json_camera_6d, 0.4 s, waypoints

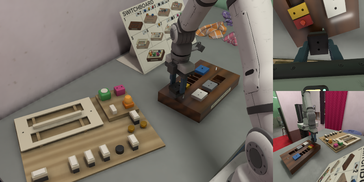R 156 -18 1112, 1 79 62, 56 51 -66, 44. Base. Camera 788, -1 -78 -62
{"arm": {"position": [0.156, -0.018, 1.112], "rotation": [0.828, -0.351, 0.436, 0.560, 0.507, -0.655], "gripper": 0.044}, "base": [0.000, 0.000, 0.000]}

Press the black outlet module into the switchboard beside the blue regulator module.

{"arm": {"position": [0.296, -0.077, 1.181], "rotation": [0.708, -0.444, 0.549, 0.706, 0.431, -0.562], "gripper": 0.032}, "base": [0.000, 0.000, 0.000]}
